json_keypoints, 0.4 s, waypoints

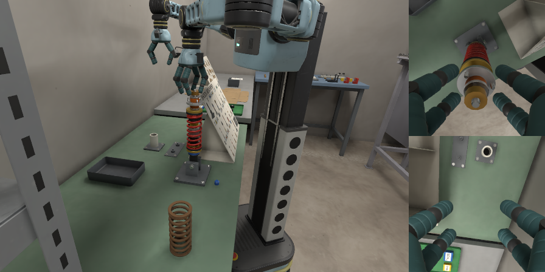R 397 -265 399, 0 0 -100, 94 -33 0, 50, tips 19 -33 131, 19 33 131, -19 33 131, -19 -33 131. L 347 66 339, 0 0 -100, -87 -48 0, 38, tips 18 27 131, 19 -27 131, -19 -27 131, -19 27 131. Base. Camera 550 828 511, -29 -87 -40, -95 31 3
{"right": {"points": [396.6, -264.9, 518.9, 363.9, -253.4, 398.8, 429.6, -276.3, 398.9], "thumb": [18.7, -33.0, 131.2], "index": [18.6, 32.7, 131.1], "middle": [-18.6, 32.9, 130.8], "ring": [-18.6, -32.8, 131.2]}, "left": {"points": [347.5, 65.8, 459.2, 321.6, 51.9, 339.3, 372.3, 80.0, 339.1], "thumb": [18.4, 27.2, 131.0], "index": [18.6, -26.9, 131.0], "middle": [-18.6, -26.9, 130.8], "ring": [-18.6, 27.1, 131.2]}, "base": [0.0, 0.0, 0.000]}

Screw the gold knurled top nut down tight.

{"right": {"points": [396.3, -264.7, 518.8, 363.4, -253.2, 398.8, 429.6, -276.2, 398.9], "thumb": [18.7, -32.7, 130.5], "index": [18.6, 33.1, 131.1], "middle": [-18.6, 32.7, 130.8]}, "left": {"points": [356.0, 79.0, 459.3, 351.2, 50.3, 339.3, 360.8, 107.5, 339.3], "thumb": [18.4, 27.5, 131.0], "index": [18.6, -27.4, 130.9], "middle": [-18.6, -27.0, 130.6], "ring": [-18.6, 27.0, 131.2]}}
